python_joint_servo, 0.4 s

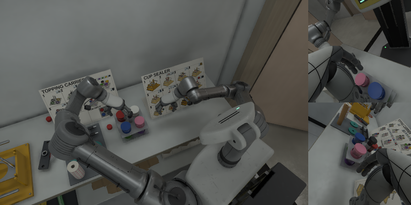R joints 34 53 -36 140 59 -77 21, 495 -137 148, 0 0 -100, 57 82 0, 60, tips 12 13 134, 26 89 135, 7 89 135, -11 44 71. L joints 110 50 -125 79 -16 74 62, 589 125 258, 1 0 -100, 70 71 1, 60, tips 12 -13 133, 26 -88 135, 6 -89 135, -11 -44 71. Torso joints 653. Base. Camera 2 367 1203, 45 -37 -81, -65 -76 -1
right.servo_j([0.600, 0.928, -0.634, 2.445, 1.022, -1.342, 0.370])
right.gripper.move(0.060)
right.move_thumb(0.012, 0.013, 0.134)
right.move_index(0.026, 0.089, 0.135)
right.move_middle(0.007, 0.089, 0.135)
right.move_ring(-0.011, 0.044, 0.071)
left.servo_j([1.911, 0.873, -2.176, 1.385, -0.273, 1.288, 1.080])
left.gripper.move(0.060)
left.move_thumb(0.012, -0.013, 0.133)
left.move_index(0.026, -0.088, 0.135)
left.move_middle(0.006, -0.089, 0.135)
left.move_ring(-0.011, -0.044, 0.071)
torso.move(0.653)
base.move(0.000, 0.000, 0.000)

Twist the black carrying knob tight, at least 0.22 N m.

finish()
